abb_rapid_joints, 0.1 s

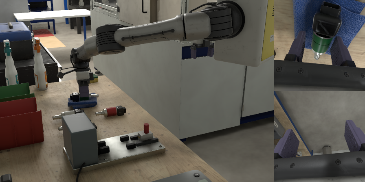R joints 50 68 -62 121 -107 89 78, 409 -340 129, 0 0 -100, -47 -88 0, 94. L joints 80 32 -106 57 92 -76 79, 632 329 54, -12 9 -99, 80 -58 -15, 53. Torso joints 457. Base. Camera -507 1283 604, 61 -71 -35, -76 -65 -2
T_ROB_R: MoveAbsJ [49.9,67.7,-62.5,121.2,-107.3,88.5,78.2], vmax, fine, tool0;
T_ROB_R: g_MoveTo 94.0;
T_ROB_L: MoveAbsJ [79.6,32.4,-105.6,56.5,92.3,-76.0,79.4], vmax, fine, tool0;
T_ROB_L: g_MoveTo 52.6;
Set_torso [457.3];
Set_base [0.0,0.0,0.0];

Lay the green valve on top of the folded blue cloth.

T_ROB_L: MoveAbsJ [83.0,33.7,-105.7,59.6,93.2,-78.7,80.5], vmax, fine, tool0;
Set_base [0.1,0.2,0.0];
